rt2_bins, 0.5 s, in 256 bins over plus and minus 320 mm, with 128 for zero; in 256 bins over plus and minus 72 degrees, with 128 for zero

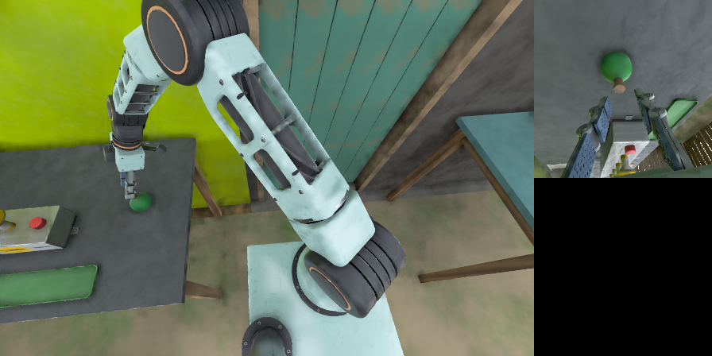R 337 539 920, -22 42 -88, -89 -46 0, 41. Base. Head -5 60. Camera -14 130 1530, 49 -4 -87, -8 -100 0

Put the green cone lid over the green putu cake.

0 127 132 130 89 108 140 180 128 128 128 128 128
